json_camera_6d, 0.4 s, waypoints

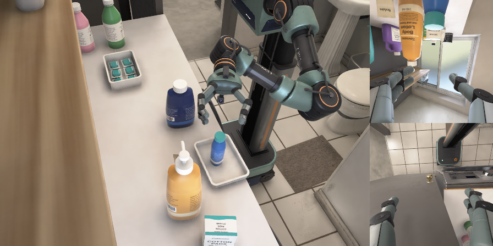R -55 -710 1297, 0 64 77, 32 73 -60, 126, tips 0 -75 146, 12 74 147, -12 74 147. L 93 -14 724, -9 80 -59, 100 7 -6, 69, tips 0 44 146, 12 -43 147, -12 -43 147. Camera 762, 0 -64 -77
{"right": {"position": [-0.055, -0.710, 1.297], "rotation": [0.949, -0.241, 0.203, 0.316, 0.731, -0.605], "gripper": 0.126, "thumb": [0.000, -0.075, 0.146], "index": [0.012, 0.074, 0.147], "middle": [-0.012, 0.074, 0.147]}, "left": {"position": [0.093, -0.014, 0.724], "rotation": [0.001, 0.593, 0.805, 0.996, 0.074, -0.056], "gripper": 0.069, "thumb": [0.000, 0.044, 0.146], "index": [0.012, -0.043, 0.147], "middle": [-0.012, -0.043, 0.147]}}

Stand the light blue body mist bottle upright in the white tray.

{"right": {"position": [-0.055, -0.710, 1.297], "rotation": [0.949, -0.241, 0.204, 0.316, 0.731, -0.605], "gripper": 0.126, "thumb": [0.000, -0.075, 0.146], "index": [0.012, 0.074, 0.147], "middle": [-0.012, 0.074, 0.147]}, "left": {"position": [0.093, -0.019, 0.718], "rotation": [-0.007, 0.634, 0.773, 0.996, 0.076, -0.054], "gripper": 0.070, "thumb": [0.000, 0.043, 0.145], "index": [0.012, -0.042, 0.147], "middle": [-0.012, -0.043, 0.147]}}
